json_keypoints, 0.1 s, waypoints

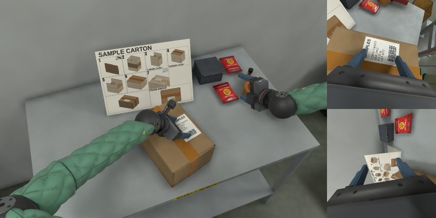R 747 -200 270, 88 4 -47, -47 -2 -88, 80. L 735 64 156, 12 -69 -71, -98 -19 1, 82. Base. Camera 184 385 1110, 55 -25 -80, -39 -92 2
{"right": {"points": [641.3, -205.5, 326.9, 770.6, -199.2, 314.5, 723.3, -201.4, 226.0]}, "left": {"points": [719.6, 146.3, 241.5, 684.3, 54.1, 156.3, 784.7, 73.1, 155.4]}, "base": [0.0, 0.0, 0.000]}

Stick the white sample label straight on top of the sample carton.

{"right": {"points": [640.9, -206.1, 326.2, 770.4, -199.8, 314.8, 723.7, -202.2, 225.9]}, "left": {"points": [720.8, 146.6, 235.4, 684.2, 54.9, 150.2, 784.9, 72.3, 149.5]}, "base": [0.6, 0.0, 0.000]}
